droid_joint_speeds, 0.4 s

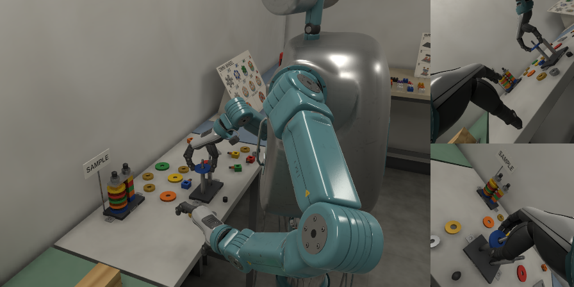R joints 22 10 -59 127 -12 -102 47, 352 -15 114, 5 -3 -100, 99 16 4, 47, tips 16 13 124, 21 74 126, 4 77 125. L joints -52 60 -6 125 53 24 -22, 274 250 82, 55 -33 -77, -66 40 -64, 96, tips 15 12 123, 21 -106 124, 4 -106 125. Torso joints 353. Base. Camera -36 970 710, 30 -85 -44, -94 -33 0

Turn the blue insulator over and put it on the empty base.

[-0.04, 0.03, -0.01, -0.05, -0.02, 0.09, 0.02, 0.66, 0.000, 0.000, 0.000, 0.000, 0.000, 0.000, 0.000, 0.000, 0.000, 0.00, 0.00, 0.00, 0.00, 0.00, 0.00, 0.00, 0.00, 0.000, 0.000, 0.000, 0.000, 0.000, 0.000, 0.000, 0.000, 0.000, 0.000, 0.000, 0.000, 0.000]
